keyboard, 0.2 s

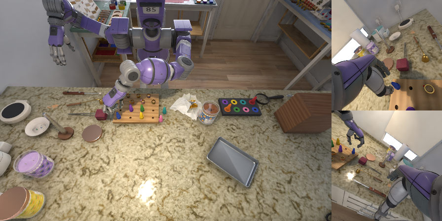R -491 487 680, 0 100 0, -7 0 -100, 96, tips 15 -12 123, 21 106 124, 4 106 125, -13 107 122. L -221 594 425, 1 100 0, 84 -1 54, 34, tips 15 -23 124, 24 -71 125, 6 -72 125, -9 -40 66. Base. Camera 694, 3 82 58, 100 -4 0

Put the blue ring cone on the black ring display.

L> a1 f3
